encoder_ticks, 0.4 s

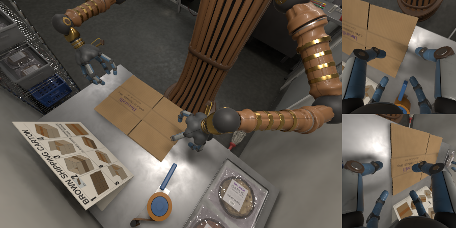R joints 79 56 -85 98 92 -87 -28, 609 -362 995, 2 60 -80, 71 55 44, 114, tips 0 -72 179, 61 0 179, 0 61 179, -61 0 179. L joints 58 70 -93 109 83 -80 22, 627 180 1021, -2 -33 -94, -88 46 -14, 114, tips 0 72 179, 61 0 179, 0 -61 179, -61 0 179. Torso joints 452. Base. Camera 904 208 1700, -41 -18 -89, -56 82 9
2948,2684,1086,3159,3094,1056,1729,114,0,-72,179,61,0,179,0,61,179,-61,0,179,2703,2842,994,3293,2988,1141,2299,114,0,72,179,61,0,179,0,-61,179,-61,0,179,452,0,0,2048

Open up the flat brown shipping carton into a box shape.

2954,2662,1071,3138,3081,1065,1711,78,0,-53,179,41,0,179,0,41,179,-41,0,179,2736,2788,965,3260,2962,1174,2029,78,0,53,179,41,0,179,0,-41,179,-41,0,179,453,0,0,2048
